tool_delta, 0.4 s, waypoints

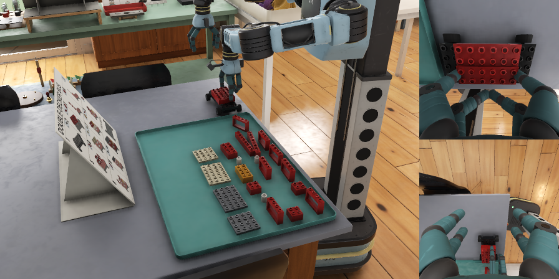R -40 589 1703, 0 100 0, 95 0 30, 80, tips 19 -48 131, 19 48 131, -19 48 131, -19 -48 131. L 60 695 1482, 0 100 0, -30 0 95, 82, tips 18 46 130, 19 -52 130, -19 -6 124, -19 6 124. Base. Camera 1510, -2 52 85, 100 3 0

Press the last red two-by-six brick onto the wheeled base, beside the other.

R500500500500500500501i500501500m500500500r500499500 L499499513500500500485t500465493i500556486m500505498r500495498 B500500500
